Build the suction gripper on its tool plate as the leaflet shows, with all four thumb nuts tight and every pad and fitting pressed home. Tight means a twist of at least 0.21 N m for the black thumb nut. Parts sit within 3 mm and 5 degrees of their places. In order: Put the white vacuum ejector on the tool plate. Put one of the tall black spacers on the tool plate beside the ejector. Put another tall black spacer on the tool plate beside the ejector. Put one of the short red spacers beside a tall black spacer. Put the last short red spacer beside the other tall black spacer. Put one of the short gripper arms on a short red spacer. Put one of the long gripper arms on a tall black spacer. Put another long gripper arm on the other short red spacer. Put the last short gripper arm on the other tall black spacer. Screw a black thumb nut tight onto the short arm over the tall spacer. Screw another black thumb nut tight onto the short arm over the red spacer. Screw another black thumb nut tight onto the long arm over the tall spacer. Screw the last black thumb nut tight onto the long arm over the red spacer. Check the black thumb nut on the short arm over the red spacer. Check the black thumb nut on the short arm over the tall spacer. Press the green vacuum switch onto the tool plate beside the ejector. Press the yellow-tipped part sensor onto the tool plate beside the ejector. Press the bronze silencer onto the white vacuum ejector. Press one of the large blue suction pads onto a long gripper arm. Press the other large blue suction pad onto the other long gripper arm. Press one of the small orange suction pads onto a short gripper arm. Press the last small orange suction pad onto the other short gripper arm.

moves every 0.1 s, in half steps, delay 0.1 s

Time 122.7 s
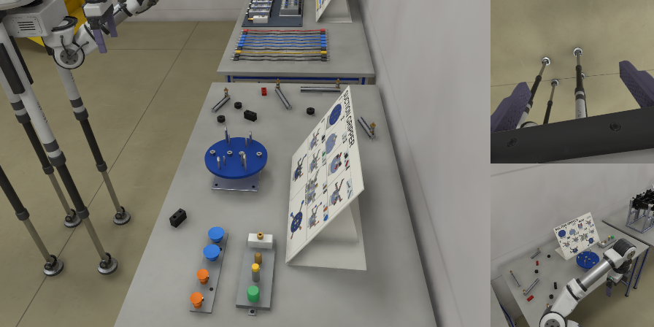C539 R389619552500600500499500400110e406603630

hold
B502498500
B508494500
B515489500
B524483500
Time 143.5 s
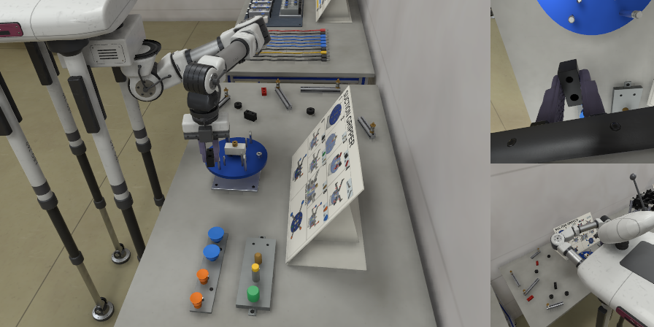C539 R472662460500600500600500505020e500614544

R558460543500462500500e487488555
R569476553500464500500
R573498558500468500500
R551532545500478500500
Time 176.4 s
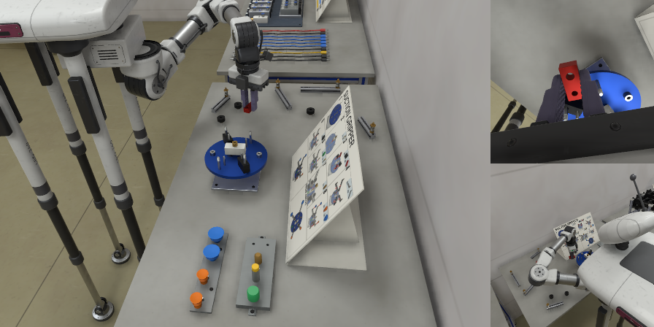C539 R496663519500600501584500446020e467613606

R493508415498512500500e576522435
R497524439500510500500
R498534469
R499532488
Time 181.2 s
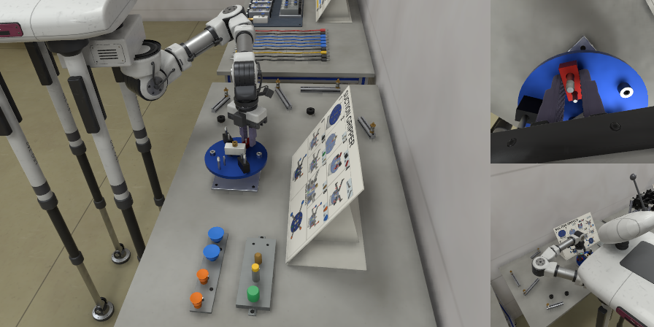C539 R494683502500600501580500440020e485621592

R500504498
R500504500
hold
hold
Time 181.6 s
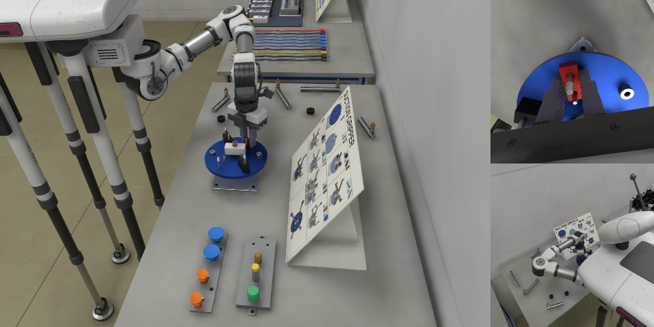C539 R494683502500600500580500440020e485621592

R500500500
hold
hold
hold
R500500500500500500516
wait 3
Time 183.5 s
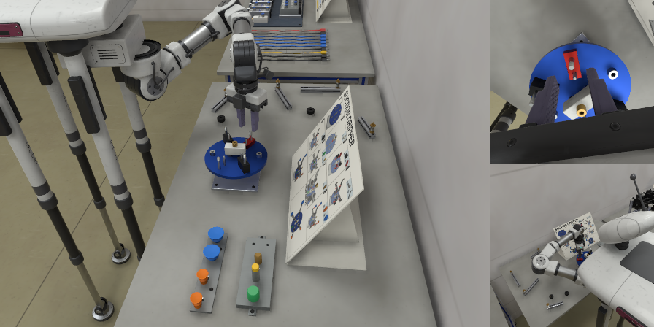C539 R495667504500600500582500443036e481614593

R529490565500464500500
R529500567500464500500
R527500567500462500500
R527502567500462500500
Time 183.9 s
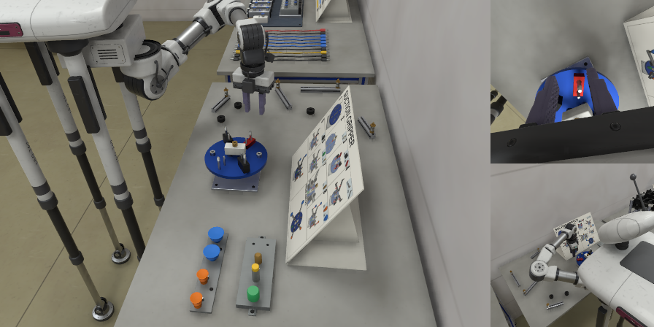C539 R500663517500600500594500465036e472614602

R529502567500464500500
R535504563500464500500
R538504559502464500500
R540506552502464500500
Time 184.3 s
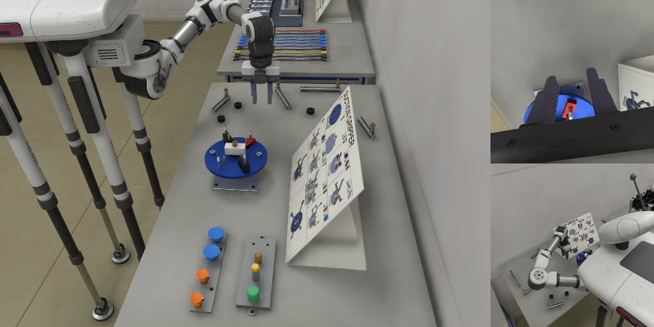C539 R507663531500600500600500491036e463614610

R543508549500462500500
R552512542500462500500
R559516537500464500500
R565518529500464500500
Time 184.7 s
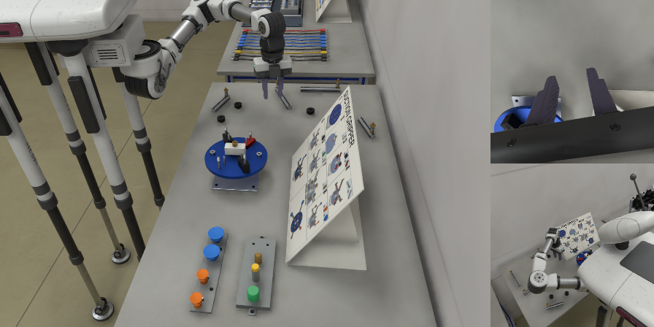C539 R516665541500600500598500518036e460614612

R570518523500464500500
R573518520502464500500
R577518520502464500500
R577518520501464498500
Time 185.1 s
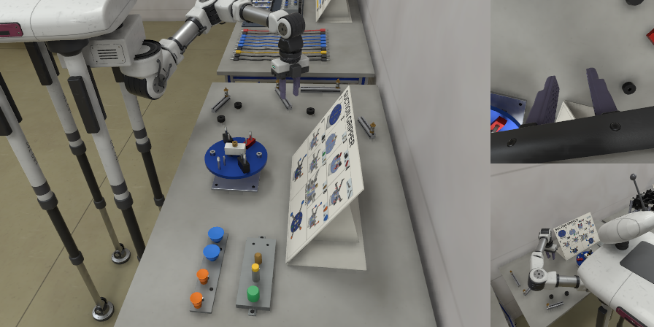C539 R532669547499600500589501545036e467615607

R578518521500462498500
R576518524500462498500
R574518524500464498500
R572520523501464498500
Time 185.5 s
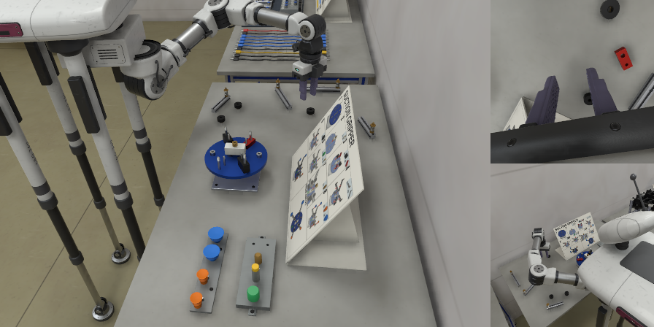C539 R546672551499600500576501565036e473617603

R571522521502464500500
R578534521500468500500
R579548519500472498500
R561562513500482498500
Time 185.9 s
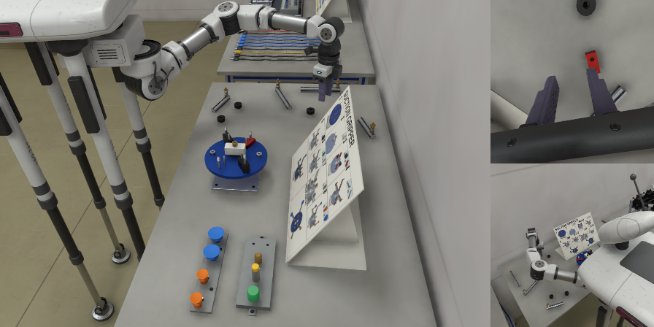C539 R561677555499600500557501582036e481621596

R534564504
R515554500
R504538499
R500520500
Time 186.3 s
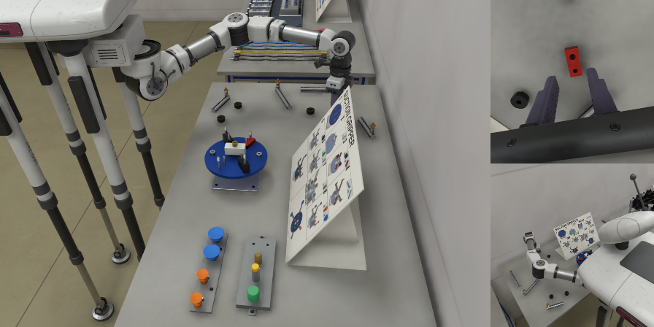C539 R570690557499600500550501586036e487628592

hold
hold
R500500500500498500500
hold
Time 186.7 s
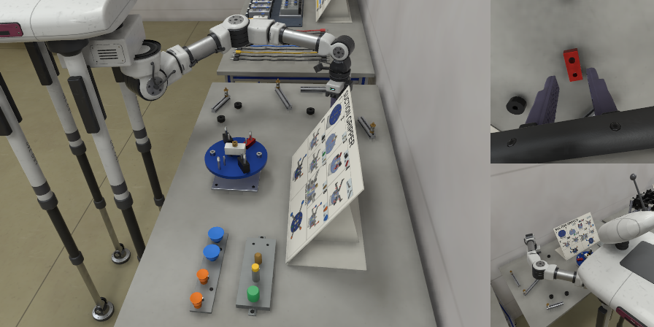C539 R570692557500600500551500586036e487629592

hold
R500508500500502500500
R502518500500504500500
R502530500500506500500
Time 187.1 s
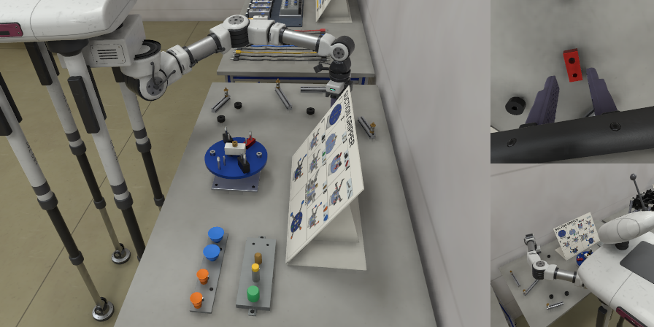C539 R570694557500600500551500586036e487630592

R500536500500506500500
R500538502
R500532502
R500522502
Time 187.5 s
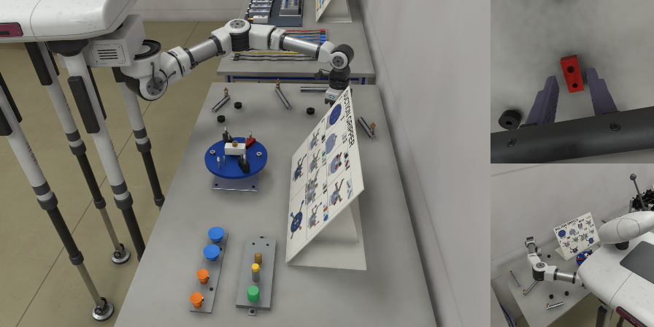C539 R570701557500600500553501585036e487634592

R498514500
hold
R500502500
hold
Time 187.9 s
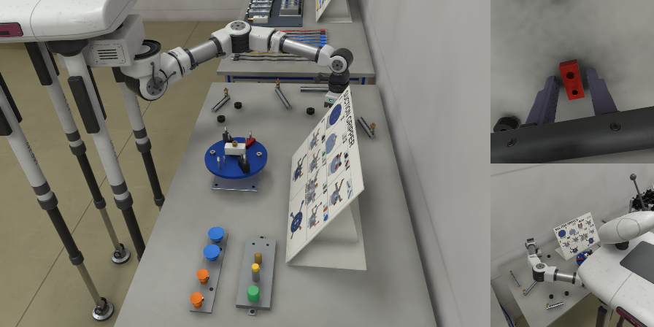C539 R570703557500600500553500585036e487635593

R500500500500500500464
hold
hold
hold
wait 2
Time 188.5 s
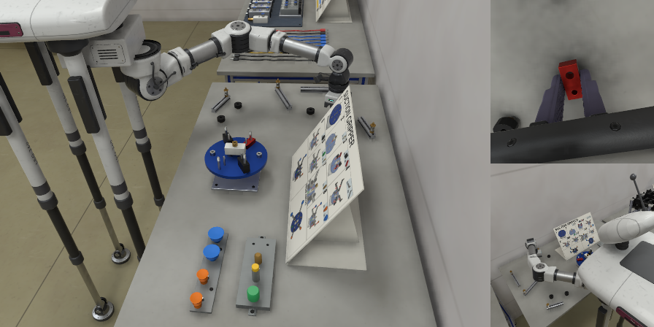C539 R570703557500600500553500585020e487635593

hold
hold
R500480500
R498458500
R494428500500498500500
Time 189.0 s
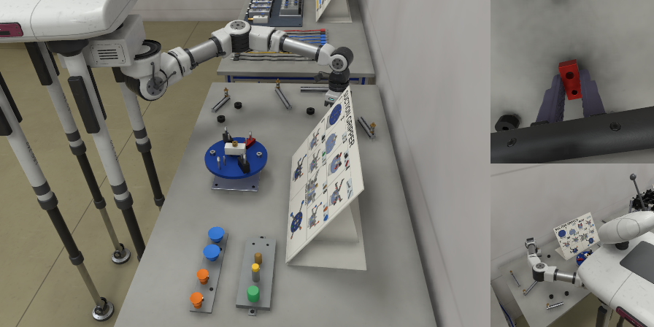C539 R570699557500600500553500585020e487633593

R483412498500496500500
R458418488500488500500
R432438478500478500500
R413454473500474502500
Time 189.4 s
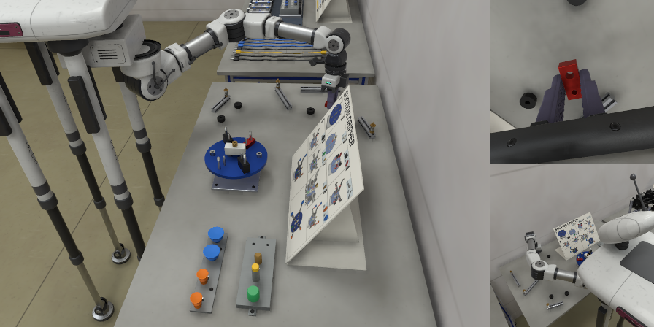C539 R564685556500600500548500588020e484625595

R406460470500472502500
R403462467500472502500
R402462465499472502500e453474533
R401462469499472502500e455490534
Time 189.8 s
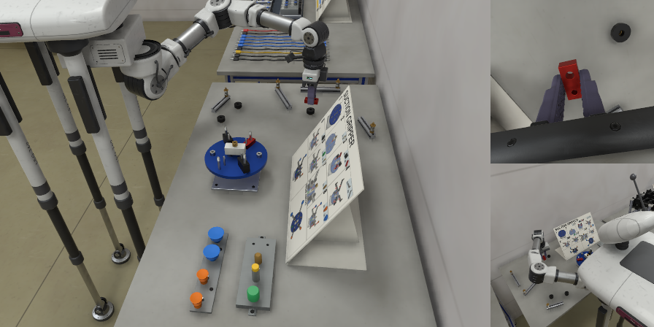C539 R545676550500600501530499595020e473616602

R404462473498470500500e455492532
R404464473500470500500e460502529
R405468467500470502500
R407474460499470502500
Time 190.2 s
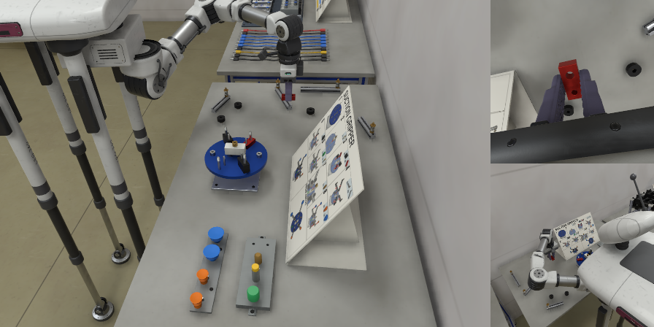C539 R525669544501600500510500600020e464614609

R410476449499468502500e485490506
R418480436499466502500e506504499
R426486428500464502500e519496485
R436492419500464500500e539498474
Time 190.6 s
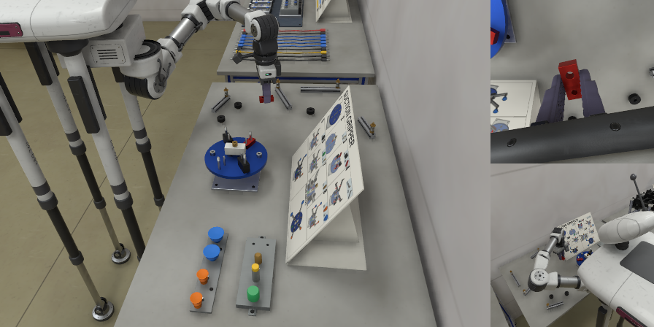C539 R506664531500600500483500599020e461611609

R442494412498464500500e551496464
R448496408498464500500e560502454
R448496408498462500500e560496443
R449496406500462500500e568500433
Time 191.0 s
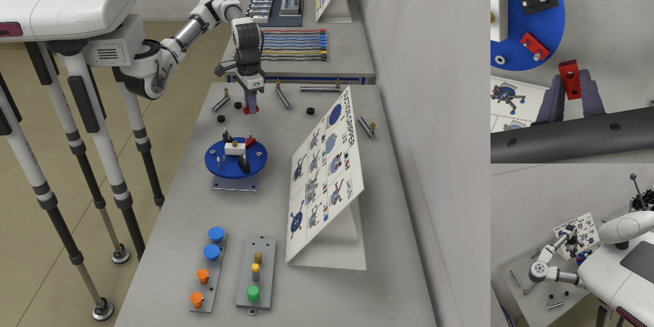C539 R494663512500600500458500591020e473611600

R449494404500464500500e573502423
R449496406499464502500e568500417
R450496408499464502500e558498413
R451498411500464500500e551494409
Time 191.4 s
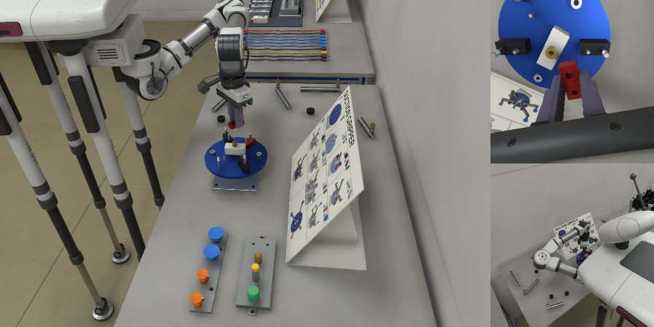C539 R485662495500600500439500579020e484610588

R452502415500464500500
R461516429498470500500
R473532449498480500500e517488446
R487536472
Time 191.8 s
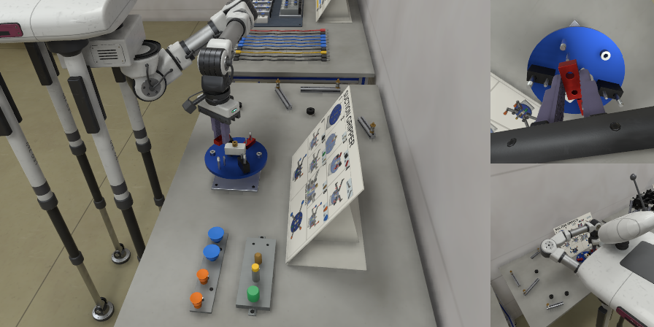C539 R476664479500600500422500563020e491606570

R495532489
R500524498
R502518501
R502512501500498500500
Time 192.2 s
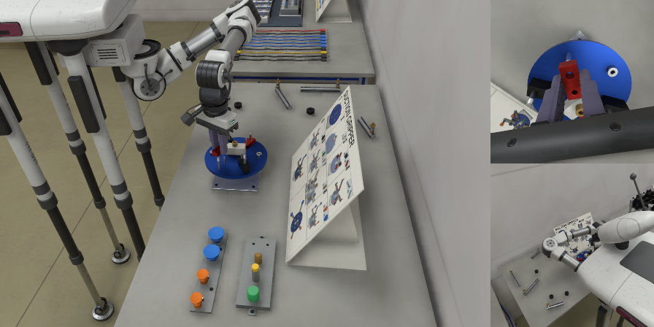C539 R475670477500600500421500561020e493607565

R502508500
R501506498
hold
R500502500
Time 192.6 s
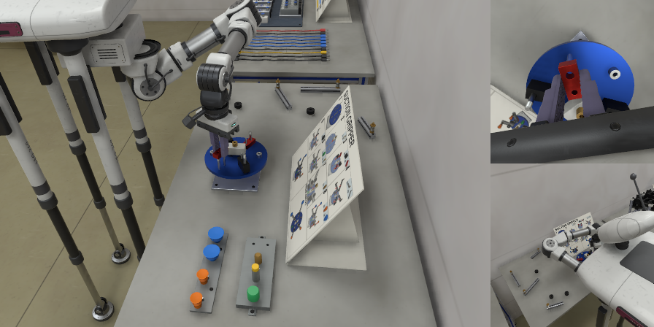C539 R475672477500600500421500561020e494608565

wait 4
R498500499
R497500497
R498502499
R500502498
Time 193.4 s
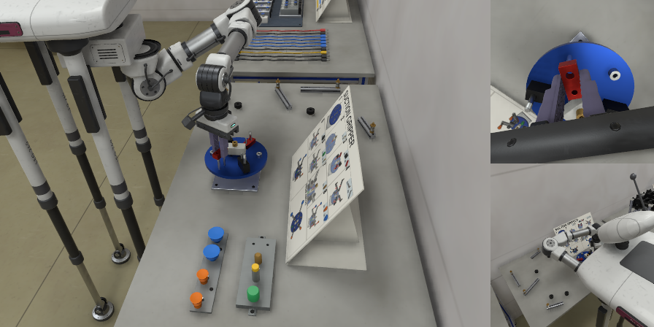C539 R475672476500600500421500561020e494608565

R500504498
hold
R500504498
R500506498
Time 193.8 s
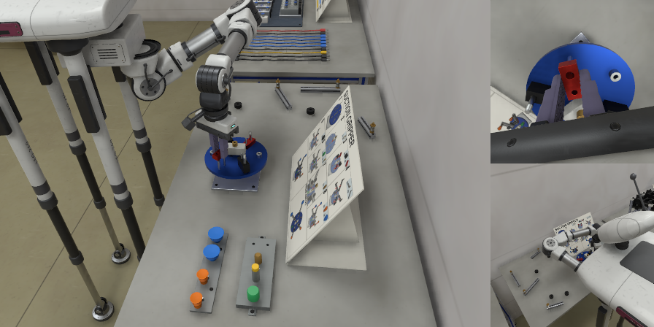C539 R475673476500600500421500561020e494608564

R500506498
R498506499
R498506499
R498506499
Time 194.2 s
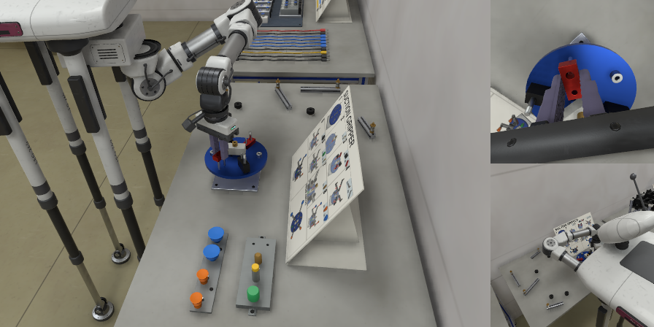C539 R475674476500600500421500561020e494608564

R498504499
hold
R498502499
hold
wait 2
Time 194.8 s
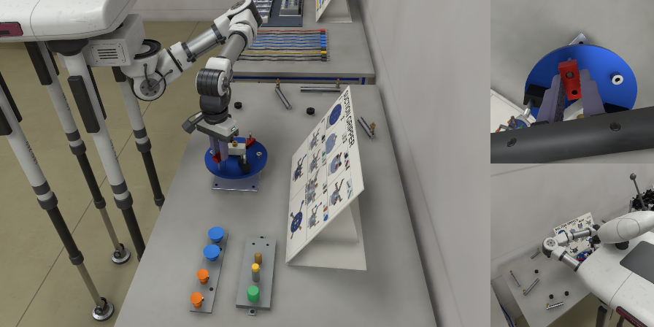C539 R475675476500600500420500561020e494608564

hold
R500502500
R502502500
R502504500
R502504500
R502504500
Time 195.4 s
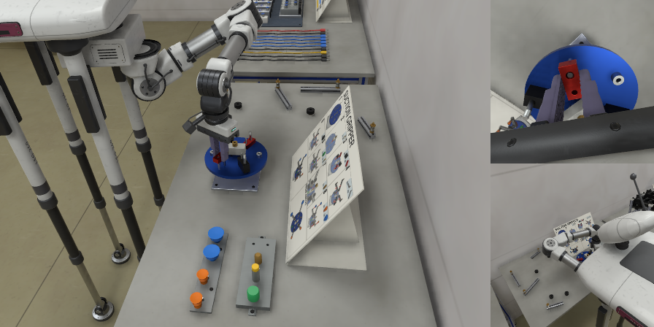C539 R475675476500600500421500561020e494609564

R502506500
R502508500
R502510500
R502508500
R500510498
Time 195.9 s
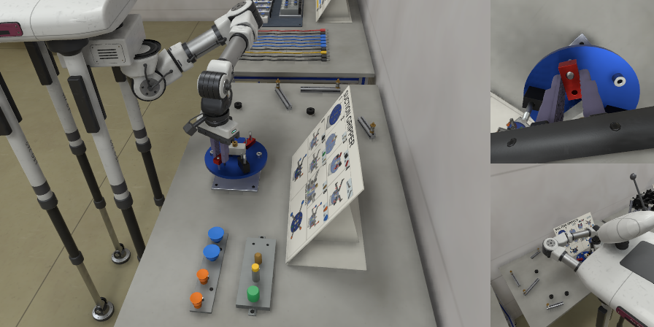C539 R475676476499600500421500561020e495609564

R500512498
R500512500e504510499
R500510500
R500512500
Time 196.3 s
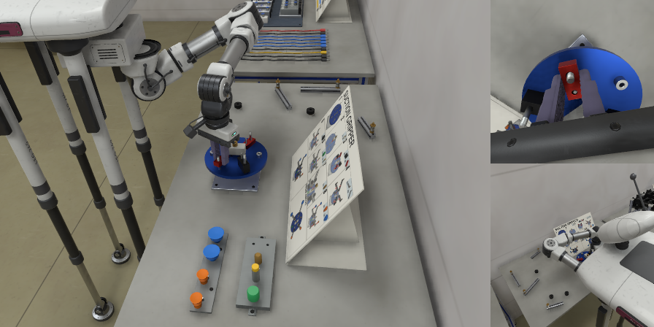C539 R475679476500600500421500561020e495610564

R500512500
R500512500
R500510500
R498508500
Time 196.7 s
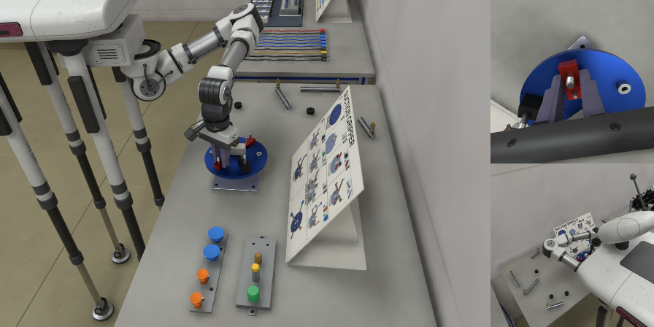C539 R475681476500600500421500561020e496612563

R498508500
R500506500
R500506500
R502504500
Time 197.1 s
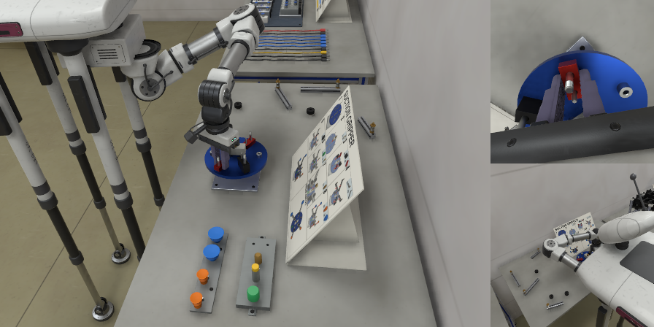C539 R475683476500600500421500561020e496612563

R502504500
R502504500
hold
hold
R500500500
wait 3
R500500500500500500516
hold
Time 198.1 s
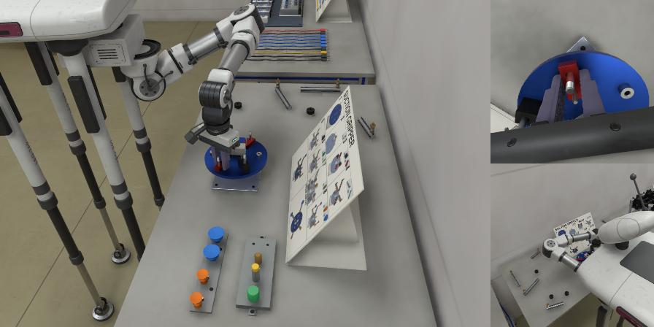C539 R475683476500600500421500561020e496612563

hold
hold
hold
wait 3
R500480500
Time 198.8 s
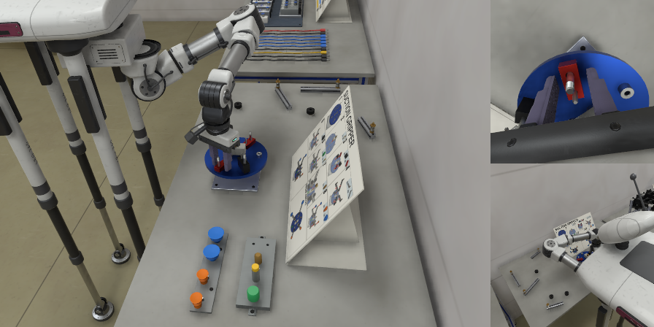C539 R475683476500600500421500561036e496612563

R502454501500500500504
R503422503
R502406508e489488515
R514414531500496500497e493514537
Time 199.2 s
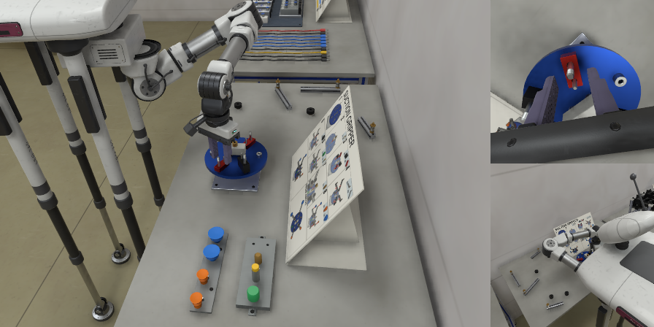C539 R475674477500600500421500561040e494609565

R527438559500490500500
R541470580500486500500e470518584
R546494590502484500500
R549504595502484500500
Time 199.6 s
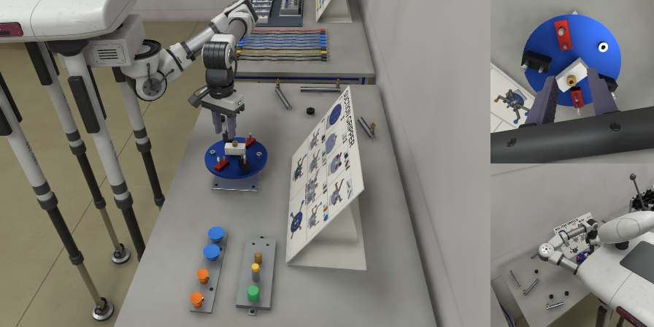C539 R481661489500600499416501555037e488612582

R550502599500484500500e451532591
R552502598500484500500
R554504598502484500504e435512576
R552506598502484500500e425492569
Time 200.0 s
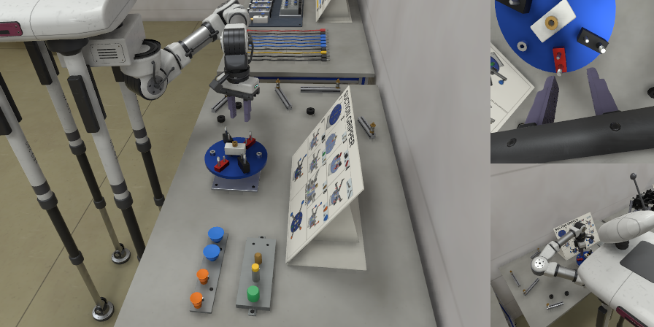C539 R490661507500600499411501546037e480617596

R550504601500484500500
R554506598500484500500
R557510593502484500500
R570510581502482500500
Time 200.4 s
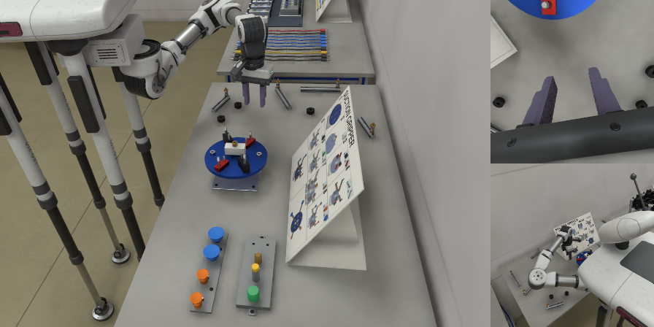C539 R501662527500600499407501536041e466619609

R583510567500482500500
R595514548500482500500
R601518530502482500503e536512478
R605520516502482500500
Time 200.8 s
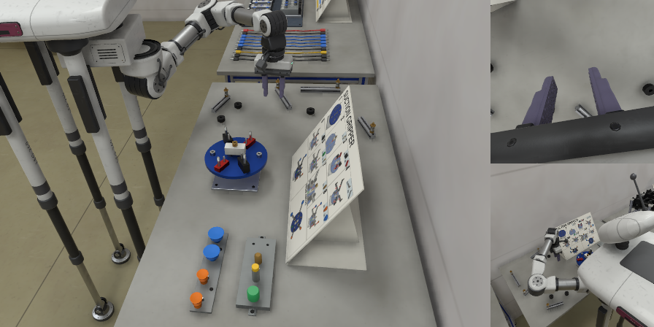C539 R520665542500600499402500522041e465622611

R608522510501484498500
R611520505501484498500
R614520500500484498496
R615518497500484498500
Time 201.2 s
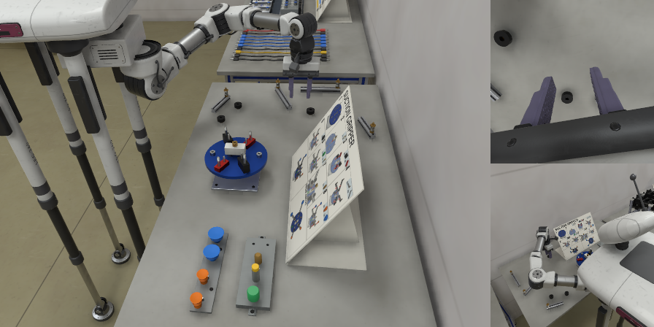C539 R542669545499600500401499510044e477624602

R613520498501484498500
R610518503501484498500
R607520506500484498500
R607520508500484498500
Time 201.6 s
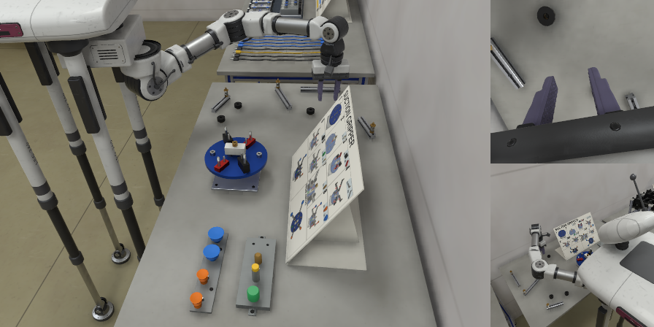C539 R563673546499600500400499500040e486626592

R605522508501484498500
R594526505501486498500
R581534502501490498500
R568540499501492498500
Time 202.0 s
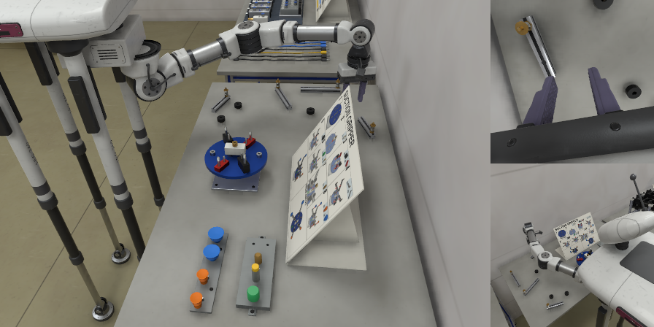C539 R583678548499600499401499489040e498630573

R553554497
R536558495501496498500
R517550496
R507532494
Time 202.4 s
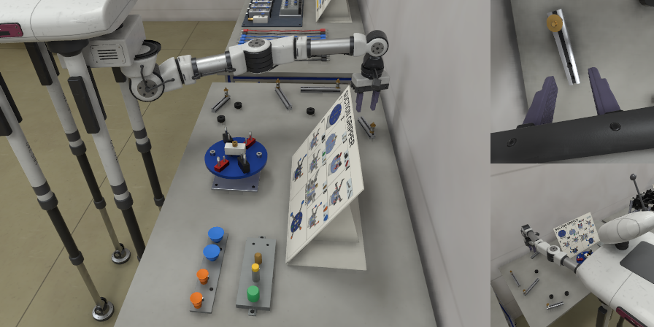C539 R594688549499600500401499485040e504636552

R501516498
hold
hold
hold
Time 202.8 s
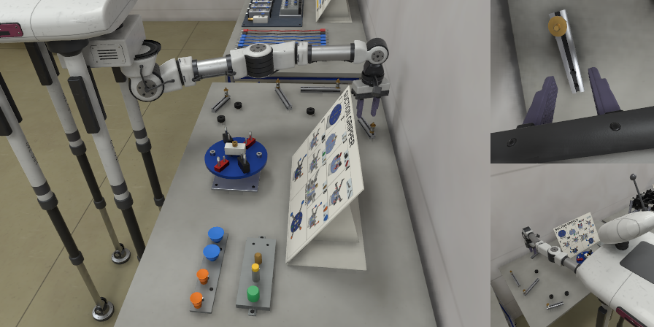C539 R595692548500600500401500484040e504638552

R501500498
hold
R500506498
R500516498
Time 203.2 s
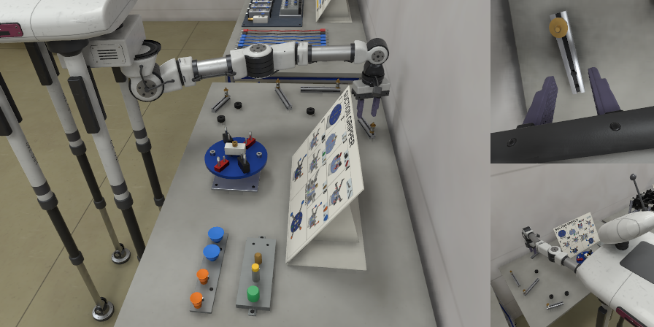C539 R595692548500600500401500484040e505638552

R498526500
R498536500
R497538503
R496534501
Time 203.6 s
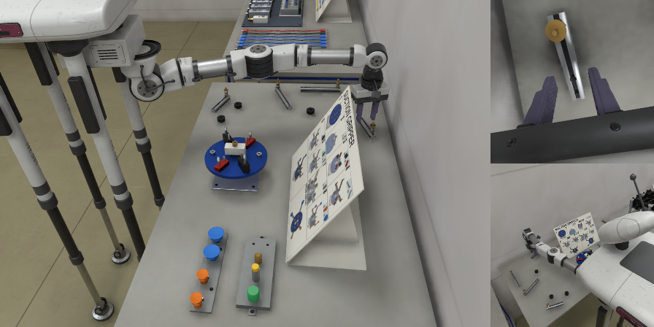C539 R594697548500600500401500484040e504641554

R498524500
R500518498
R502510500
hold
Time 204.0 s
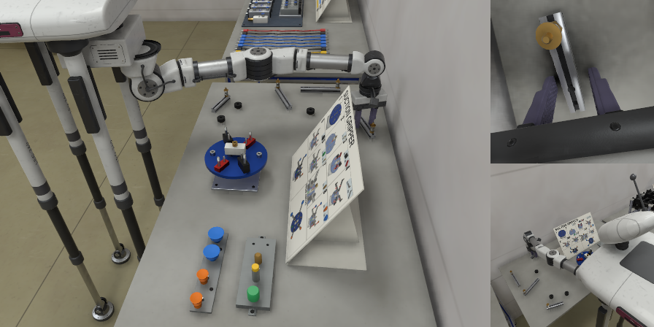C539 R594703548500600500401500484040e504643556

hold
R500500500500500500460
hold
hold
hold
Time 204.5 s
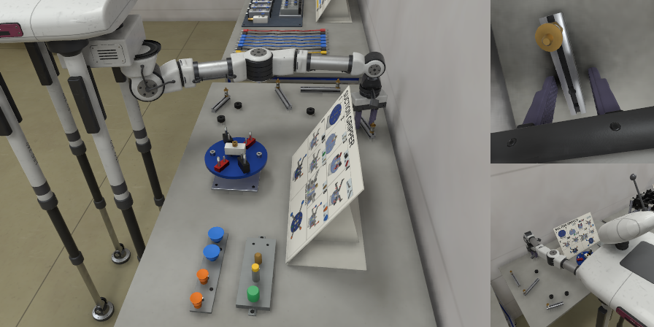C539 R594703548500600500401500484040e504644555

hold
hold
hold
hold
R496478501
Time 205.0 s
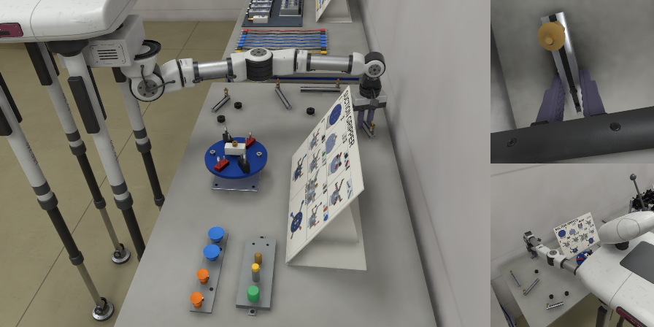C539 R594703548500600500401500484020e504644555

R492452500
R482422501
R469410500498502500500
R448422499498506500500
